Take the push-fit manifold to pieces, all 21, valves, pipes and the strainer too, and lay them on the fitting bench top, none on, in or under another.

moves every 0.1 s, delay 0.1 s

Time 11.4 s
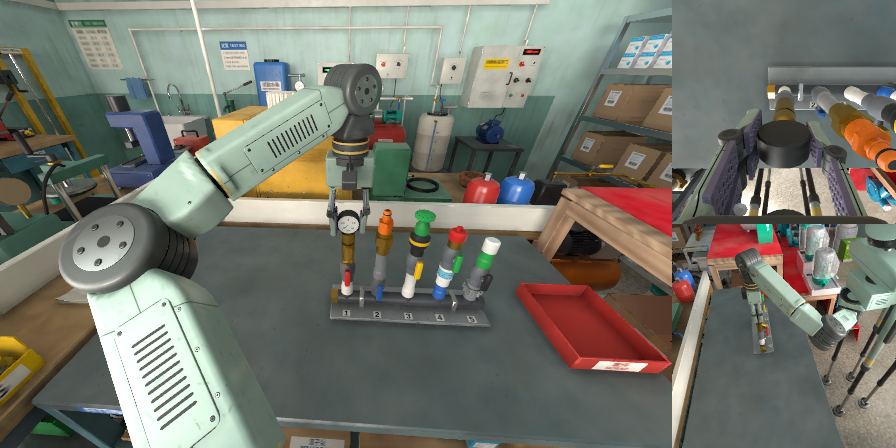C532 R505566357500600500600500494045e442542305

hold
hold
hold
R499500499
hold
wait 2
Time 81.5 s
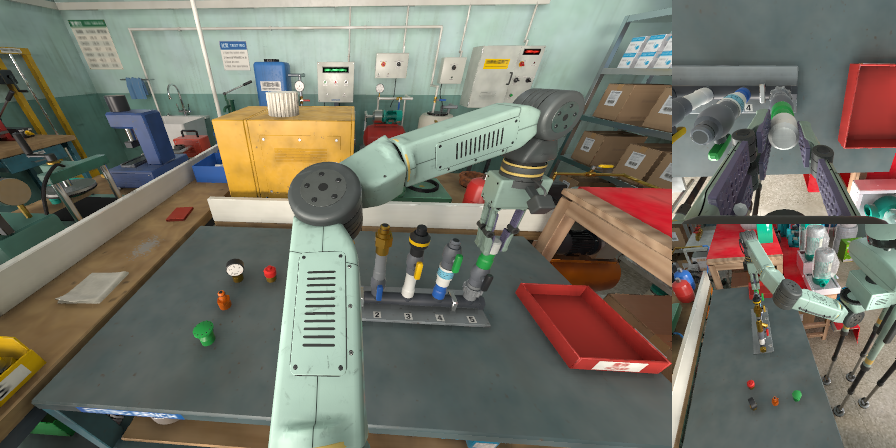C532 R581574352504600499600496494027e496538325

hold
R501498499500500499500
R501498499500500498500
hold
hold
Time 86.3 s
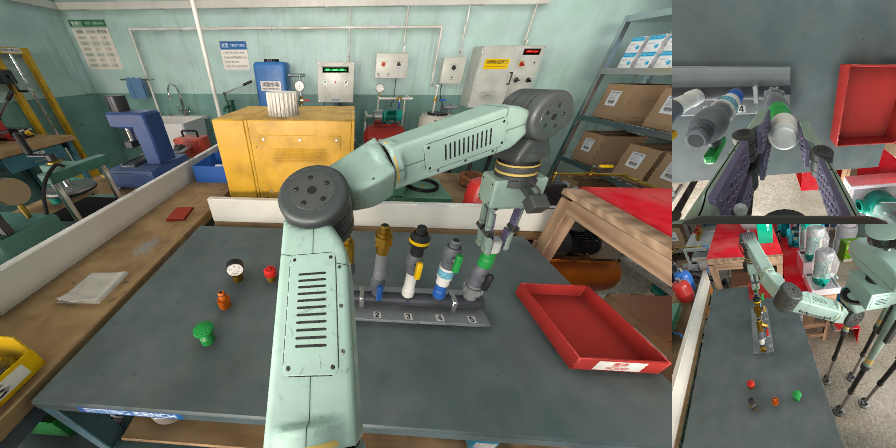C532 R581573352511599499599489494027e493539326

hold
R501496500500500498500
hold
hold
R501496499
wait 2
R501495499
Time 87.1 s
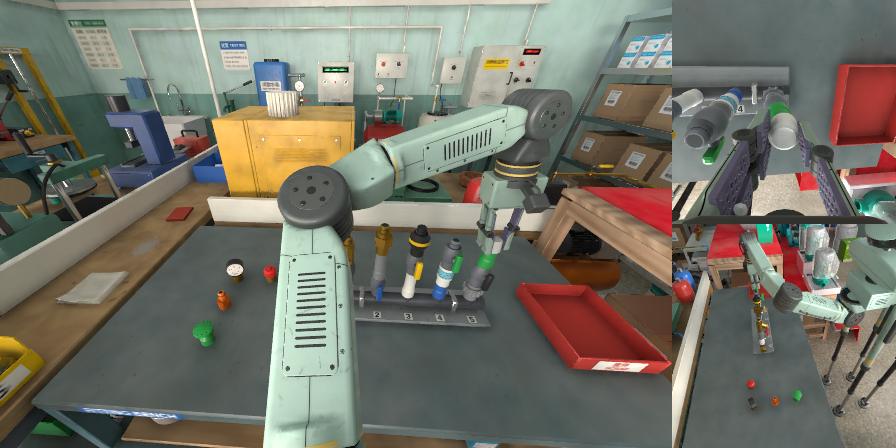C532 R582573352511599499599488494027e492540326

hold
R500496499
hold
hold
R499499500500500503500
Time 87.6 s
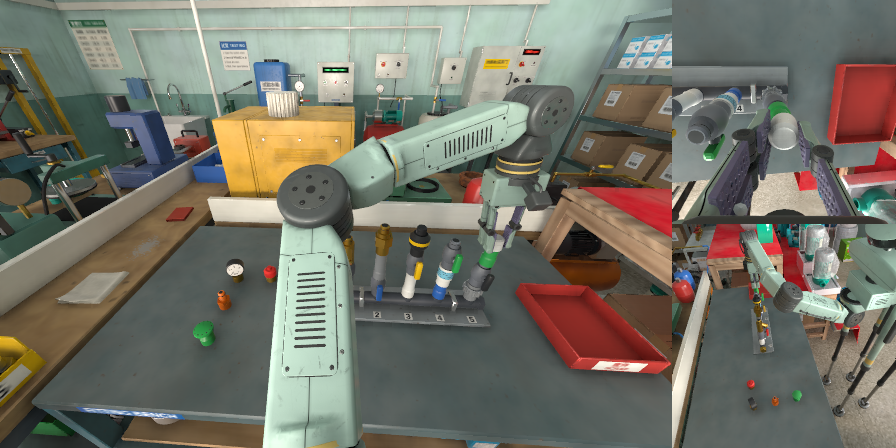C532 R582572352512599499599488494027e492539326

R498496500500500507500
R498494501500500509500
R498493501501500508500
R498493500501500505500
R498493500
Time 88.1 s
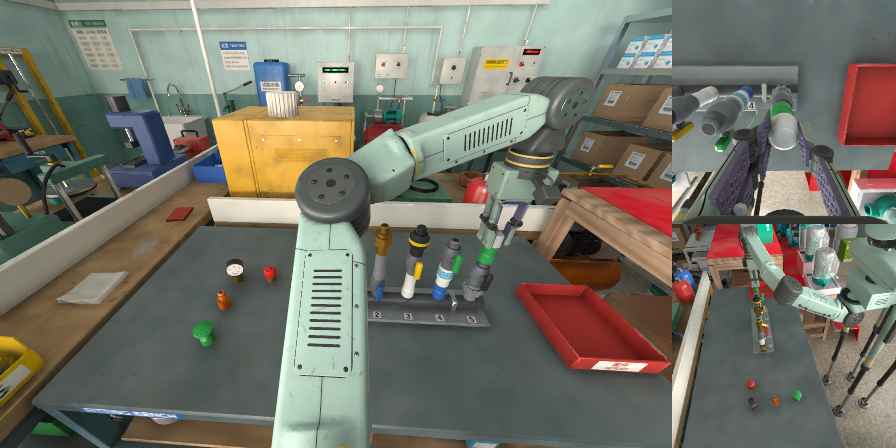C532 R581569352501600500600499494027e499536324

R499494500
R499494500
hold
R500498500
hold
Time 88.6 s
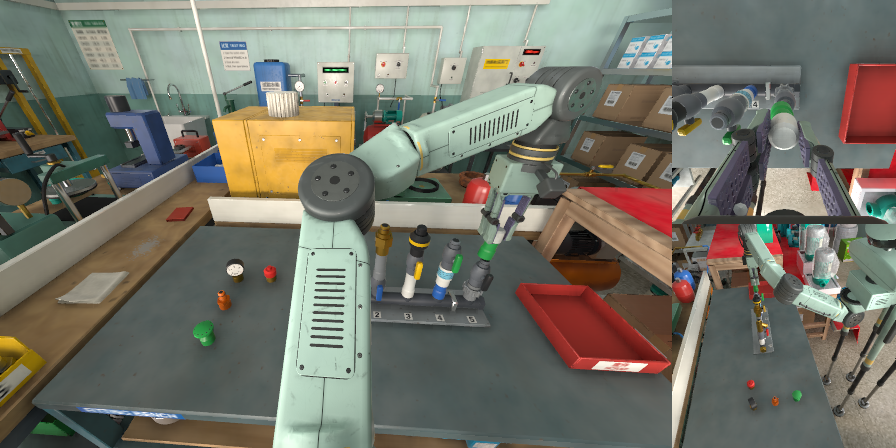C532 R580566352500600500600500494027e500535324

hold
R498500494
R497501488
R495500481
R494499475
R491500468e485504502
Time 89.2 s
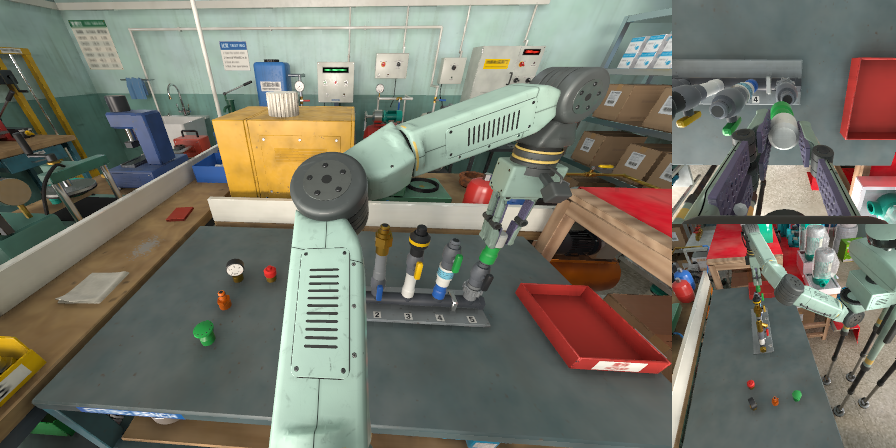C532 R579567347500600500600500494027e497534323

R488501464
R480505463
R471507465
R461509477
R454510491498500500500
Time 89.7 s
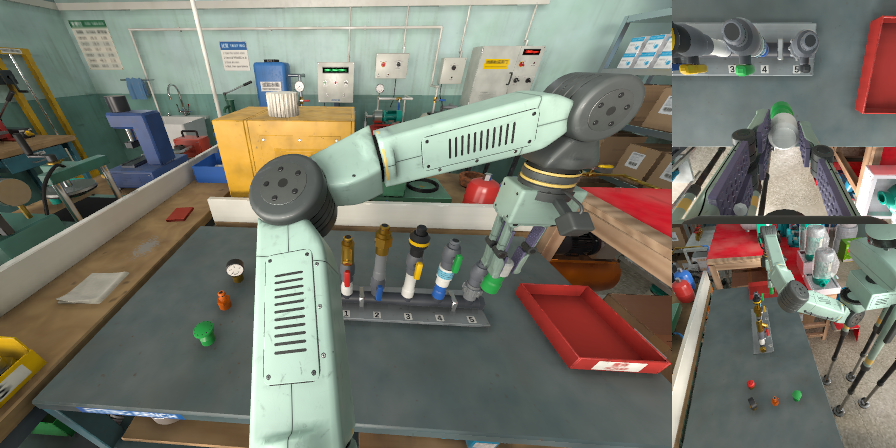C532 R570569329500600501600500494027e483535322

R450511498498500499500
R448513500e449516487
R450513500e451512481
R451513500499500500500
R451512501
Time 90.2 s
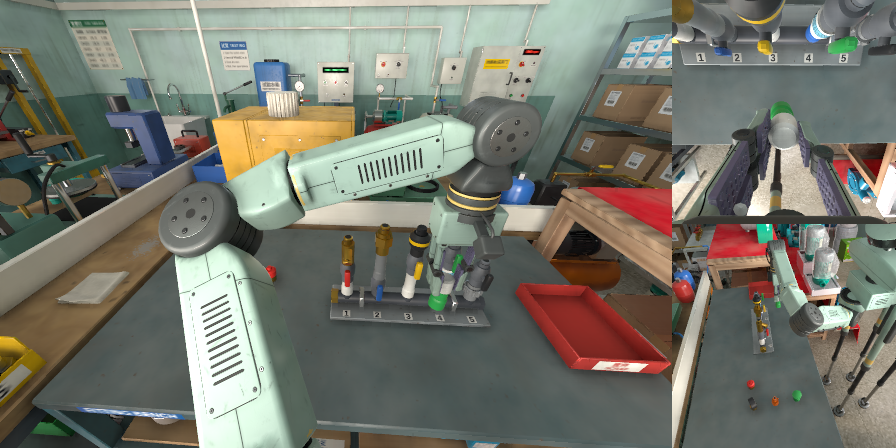C532 R544575326502600500600498494027e457542316

R448512503500500499500e454517473
R449511503e455506461
R450511502e460504458
R449512501499500500500e462505455
R451513500499500499500e466507455
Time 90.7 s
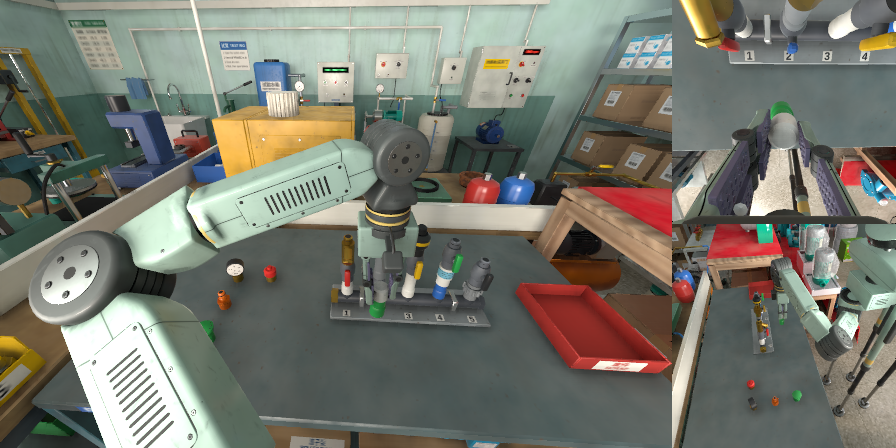C532 R516581327504600500600496494027e433549299

R451515499e471506453
R452517500500500500500e476507455
R457517501e481510463
R460519503e486504464
R465520503e489504469
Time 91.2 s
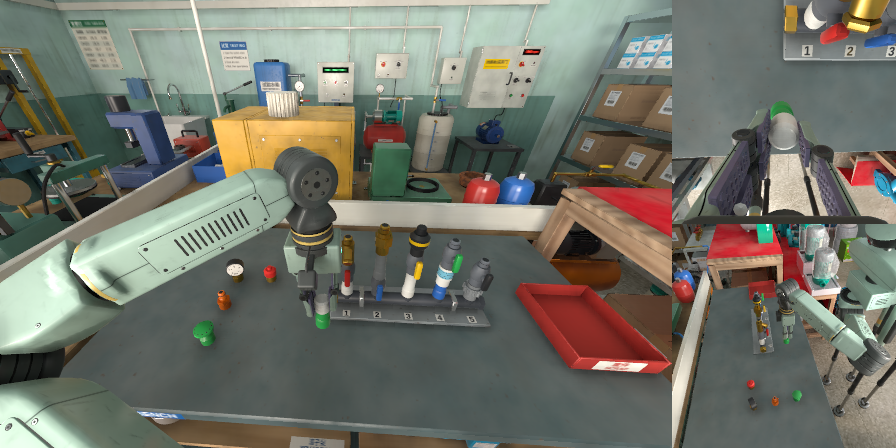C532 R490590327506600500600494494027e417554275

R470520501
R478521500
R485521499
R493519499
R497518500
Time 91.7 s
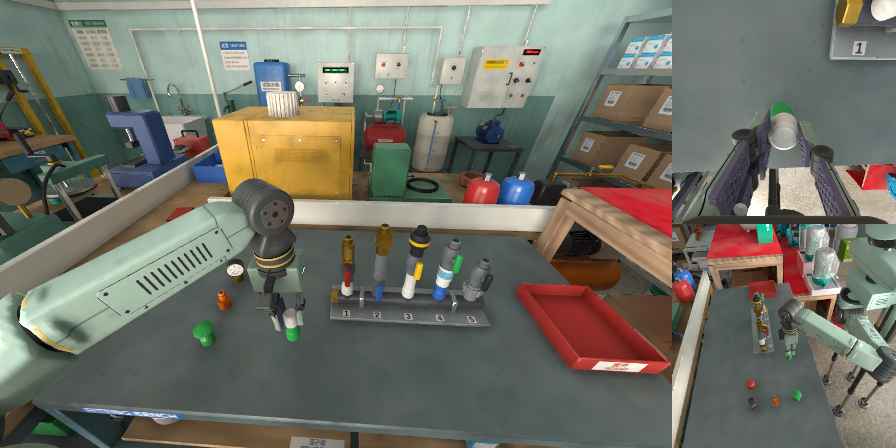C532 R475602328506600500600494494027e412561263

R500513501
R501509500
hold
R500501500
hold
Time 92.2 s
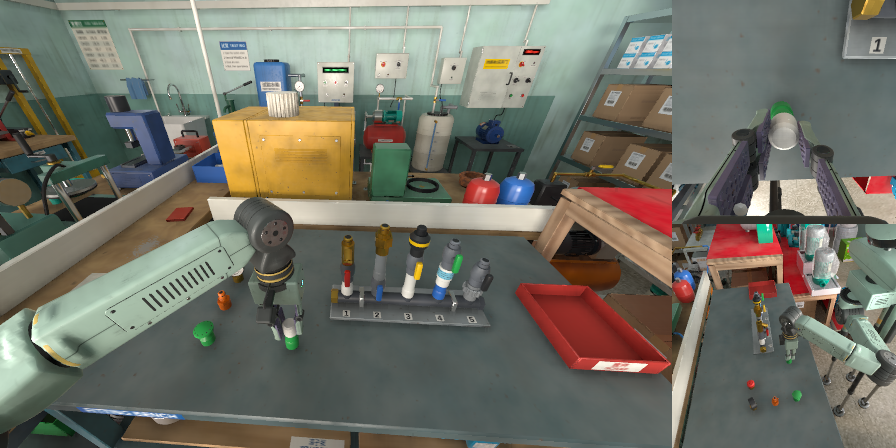C532 R475608328505600500600495494027e411564262

hold
R500500500
R500501500
R500503500
R500503500
R500502499
R500502500
R500502500
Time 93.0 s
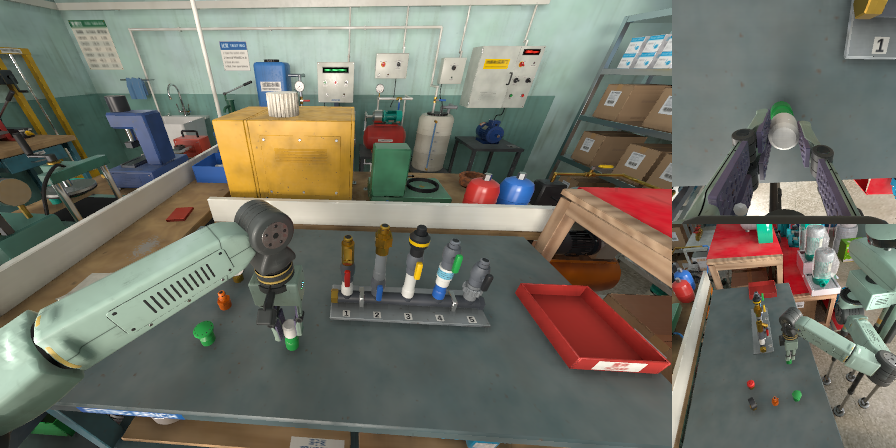C532 R475609328505600500600495494027e411565262

R500502500
R500502500
R500500500
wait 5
R500500500500500500523
hold
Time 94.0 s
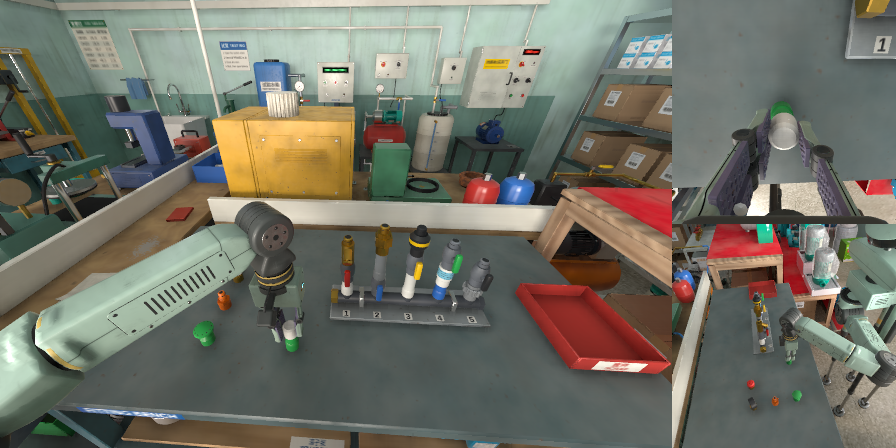C532 R475610328505600500600495494027e411565262

hold
hold
hold
hold
hold
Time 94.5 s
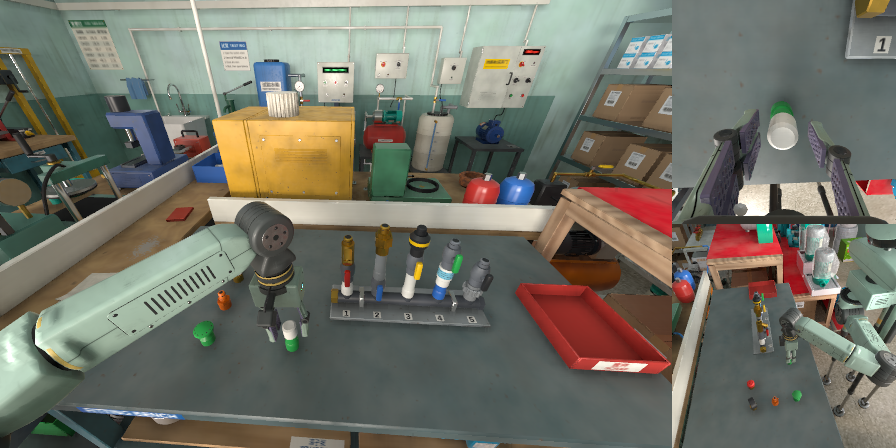C532 R475610328505600500600495494050e411565262

hold
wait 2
R500494500
R500488499
R500482499
R501477500
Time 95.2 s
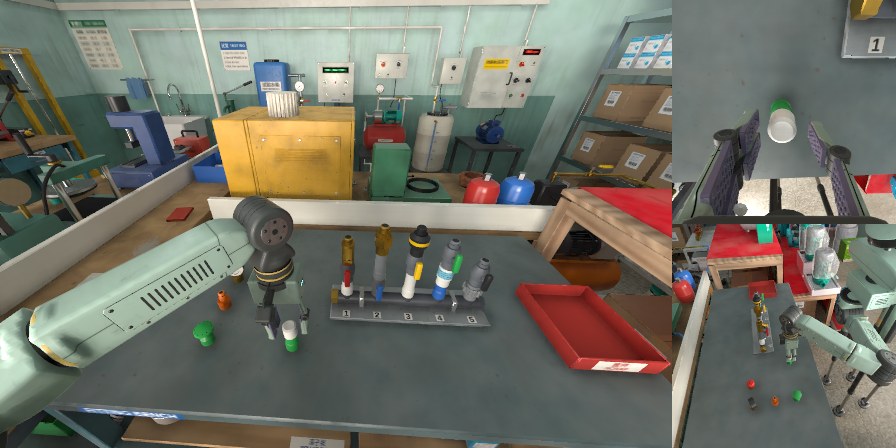C532 R475606327505600500600495494050e411564262

R502471500
R503466501500500500505
R508462504
R513459507e512472515
R521461512500501501500
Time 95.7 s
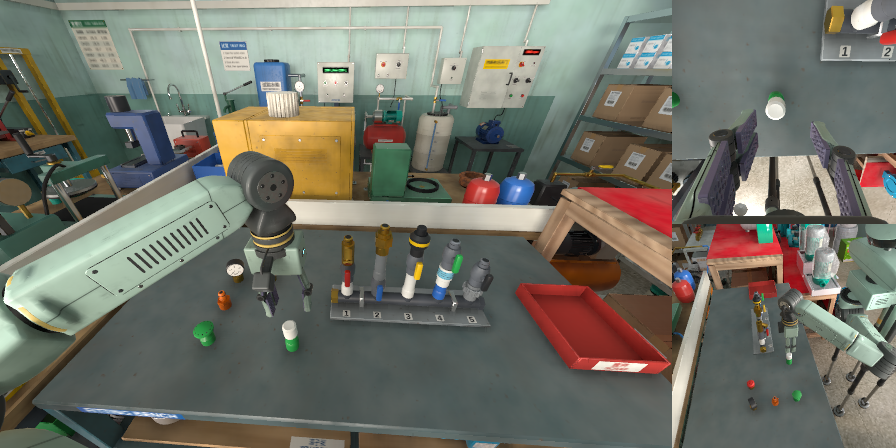C532 R477588328505600500600495494055e414556265

R527465516500500502500
R532469518
R534471517500500501500
R533473515500501502500e528473526
R530477515
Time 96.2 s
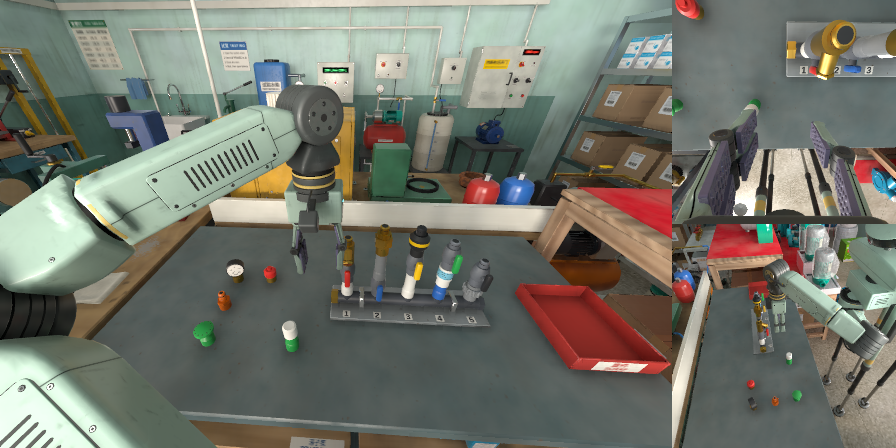C532 R493570337502600500600498494055e426540280

R530479515500500501500
R530481516e525495531
R529486517
R528490518501500500500
R526493518
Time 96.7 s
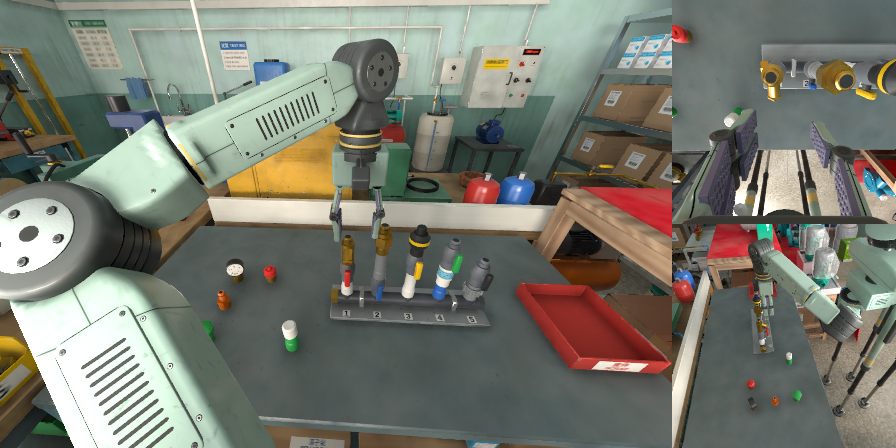C532 R510559346501600499600499493055e441532295

R525497519
R523503518e519506523
R520508515e515514525
R514514510
R508519506
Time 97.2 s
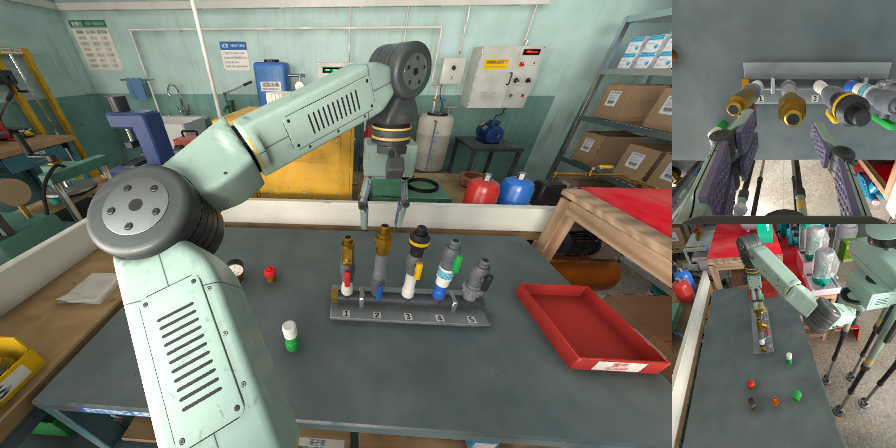C532 R522561355500600499600500493055e452533307

R504519503
R502518501
R501517500
R500516500
R500513500
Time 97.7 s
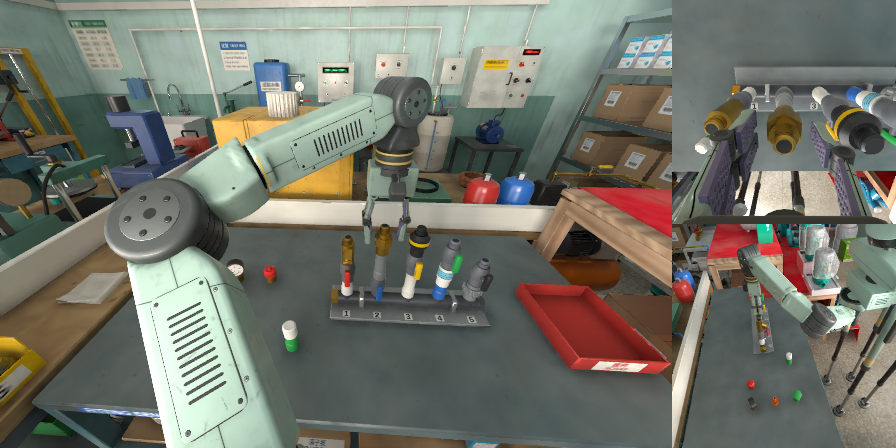C532 R524571356500600500600500493055e452537310

R501510500
R501508500
R501506500
R500503500
hold
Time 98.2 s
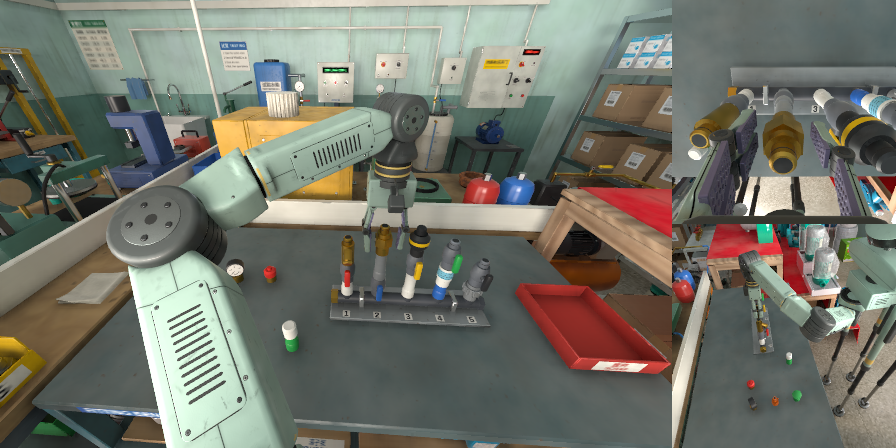C532 R524575356501600500600499493055e450540310

hold
hold
R500500500500500500469
hold
hold
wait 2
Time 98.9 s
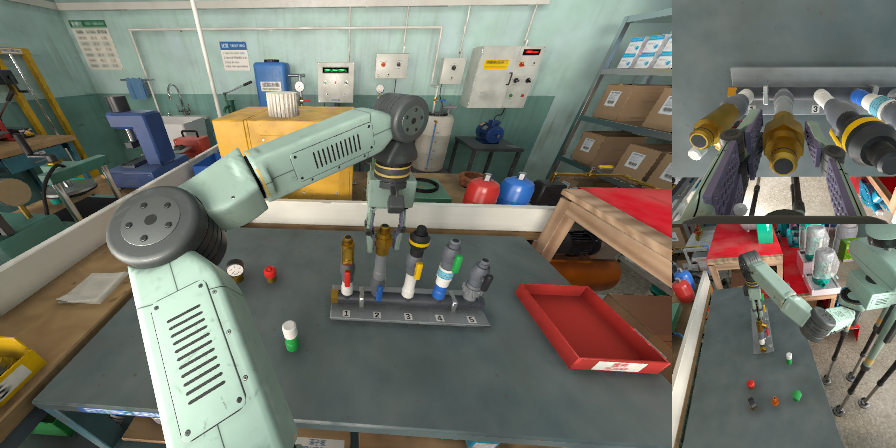C532 R524575356501600500600499493038e450540310

hold
hold
hold
hold
hold
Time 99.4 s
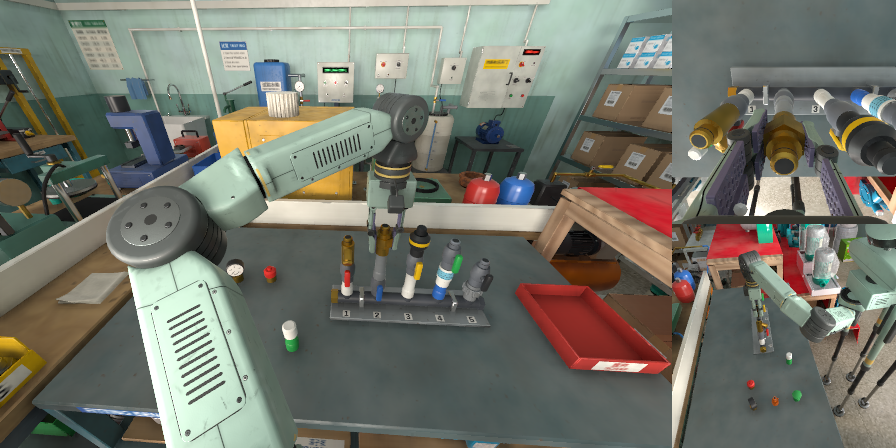C532 R524575356501600500600499493033e450540310

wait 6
R500499500
hold
R500498500
R499497500
R499496500
hold
R500495500
R500494500
R500492499
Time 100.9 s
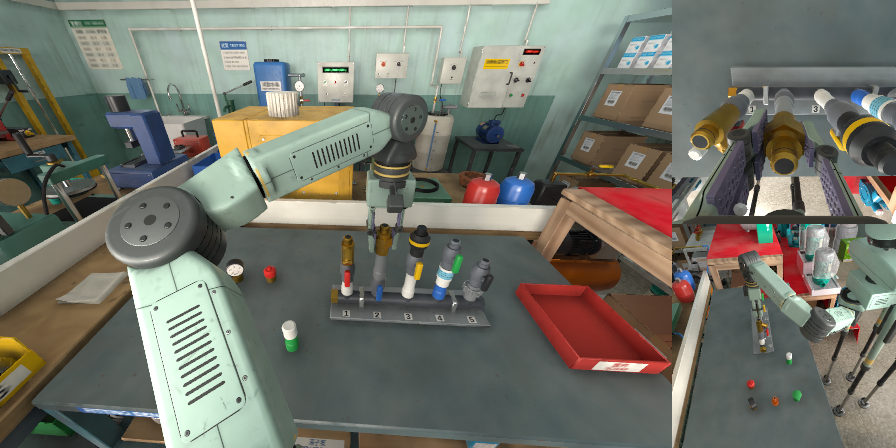C532 R524575356501600500600499493033e450540310

R500491498
R500495499
R500497500
R500495499
R501493499
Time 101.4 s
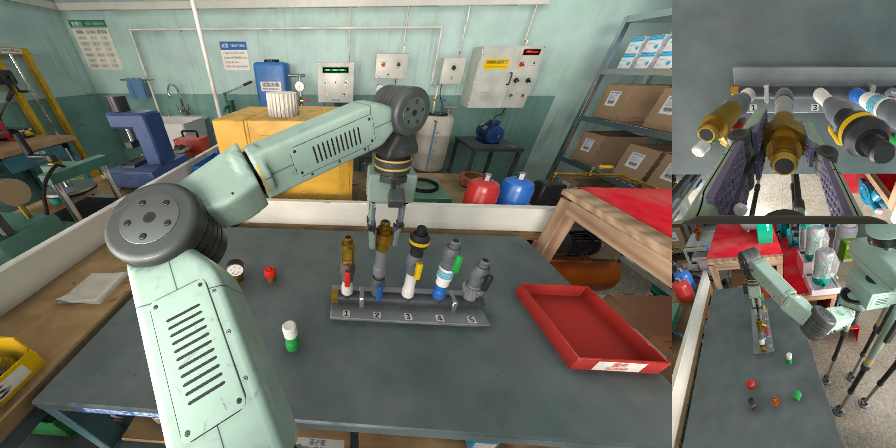C532 R524572356501600500600499493033e451539310

R501494500
R500495500
R500496500
hold
hold
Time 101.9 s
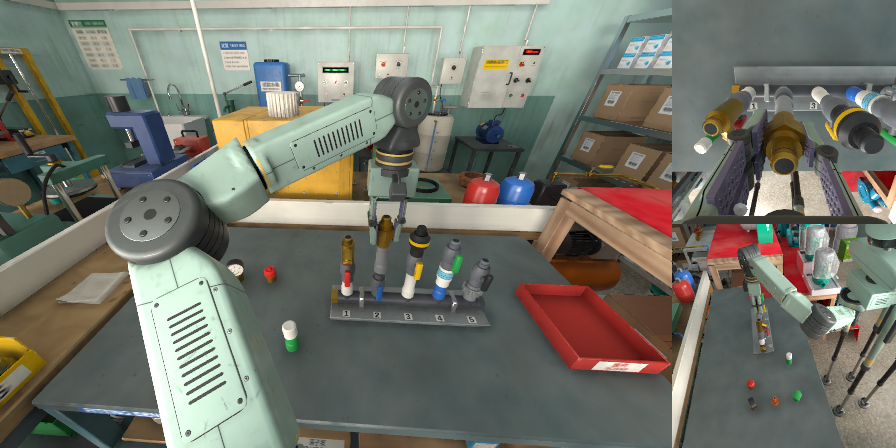C532 R524570356501600500600499493033e452538310

hold
R499501500
R499504500
R499506500
R499505500
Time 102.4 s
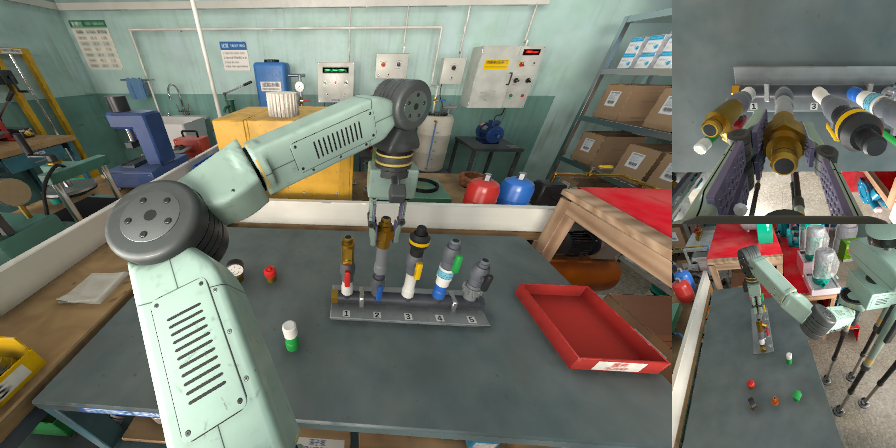C532 R524571356501600500600499493033e451538310

R499505501
R500505501
R501506500
R501505499
R500504499
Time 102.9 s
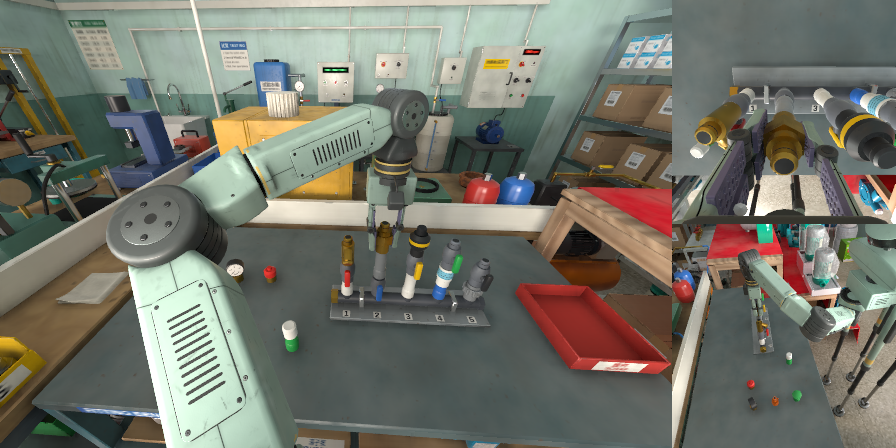C532 R524574356500600500600500494033e451540310

R500503500
R500502500
hold
hold
R500501500
R500502500
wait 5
R500503500
hold
R500504501
hold
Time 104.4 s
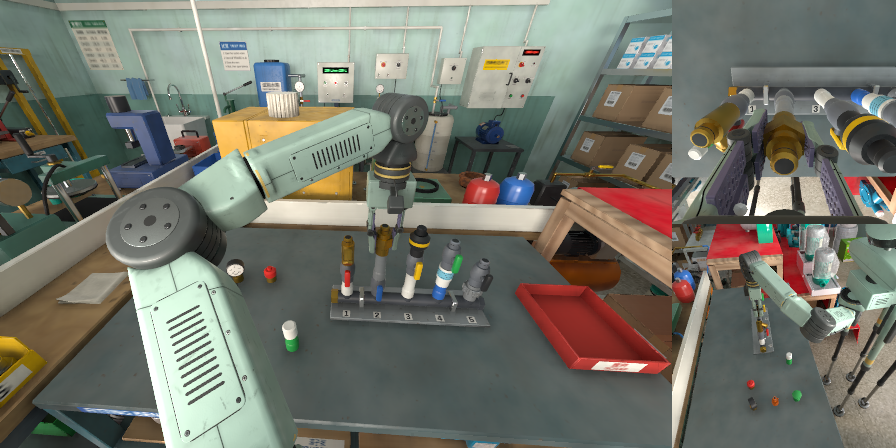C532 R524575356501600500600499493033e450540311

hold
hold
R499502500
R498501500500500499500
hold
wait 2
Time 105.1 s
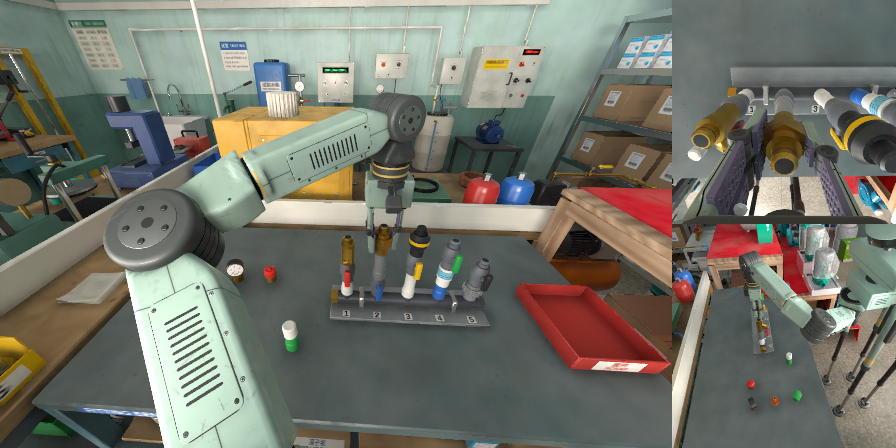C532 R524575356502600500600498493033e449541310

R499501500
R499500500499500499500
hold
R499500500
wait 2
R499500500500500500500
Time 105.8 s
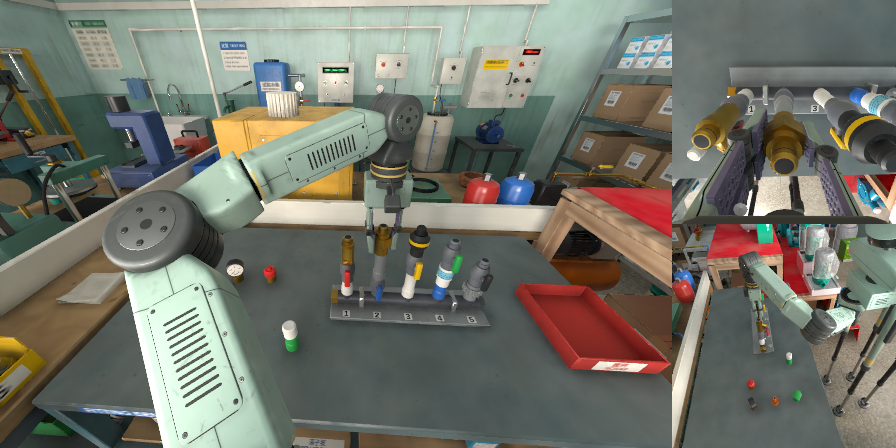C532 R523575356503600500600497493033e449541310

R498500500500500499500
hold
hold
hold
R499500500
R498500500500500499500
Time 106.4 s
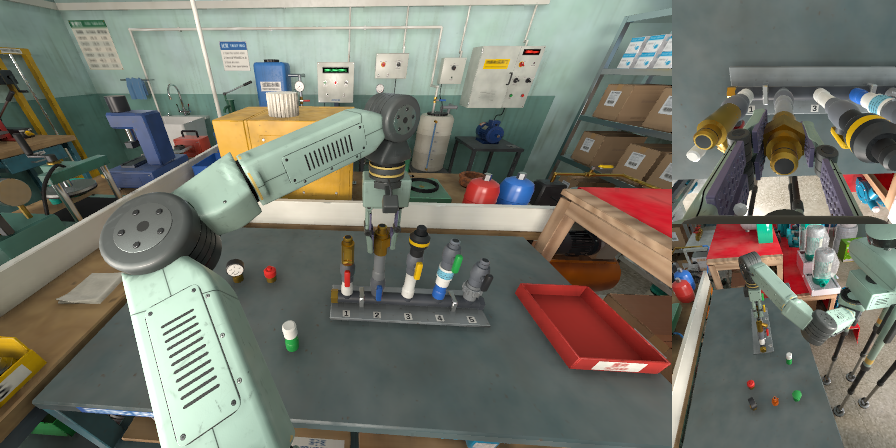C532 R523575356504600500600496493033e448542310

hold
hold
hold
R499501500500500500500
R499501500500500499500
R499501500
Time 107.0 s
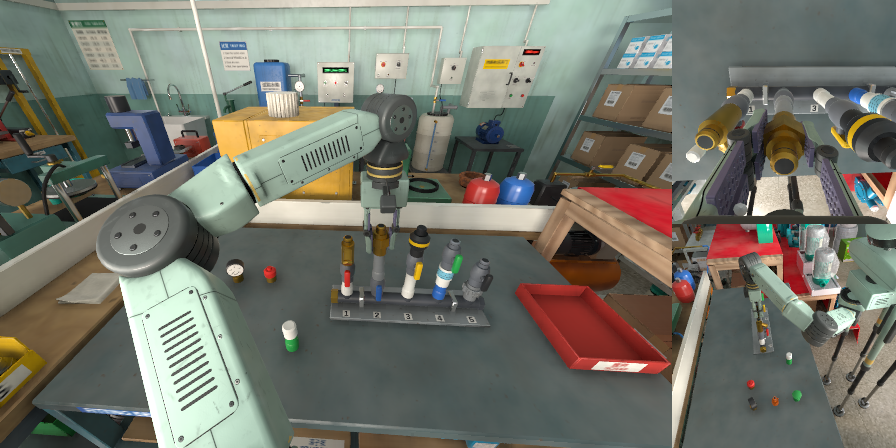C532 R522575356505600500600495493033e447542309

hold
hold
R499501500
R498501500500500499500
hold
hold
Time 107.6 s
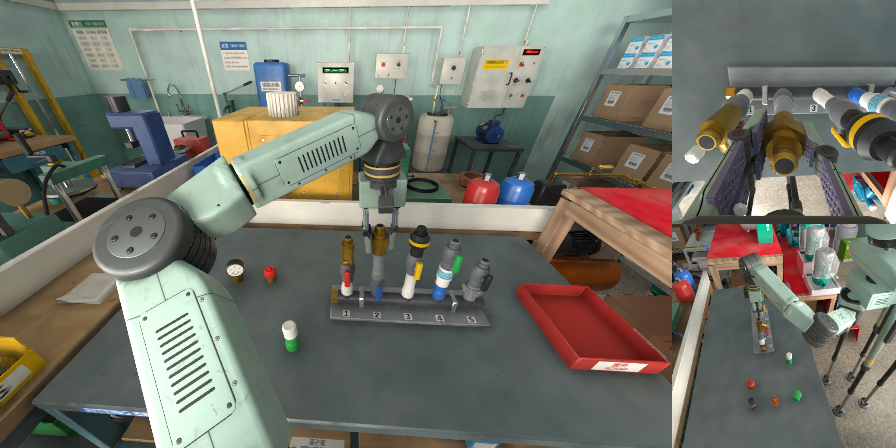C532 R522575356507600500600493493033e446543309

hold
R499500500
R499500500500500499500
hold
R499500500
hold
